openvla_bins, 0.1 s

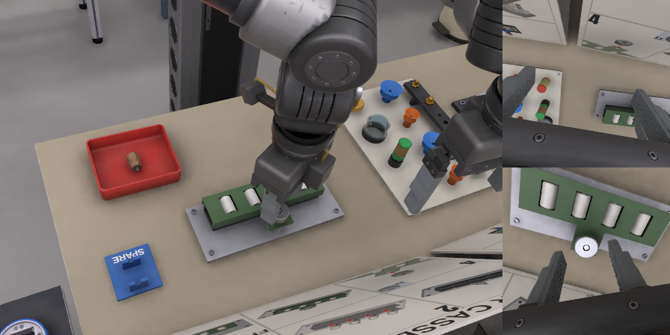R 41 43 682, -12 61 79, 58 -60 55, 49. L 242 26 597, -12 61 79, -94 20 -29, 110. Camera 635, 12 -61 -79

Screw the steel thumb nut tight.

128 115 119 128 128 128 189 128 128 128 128 128 128 255
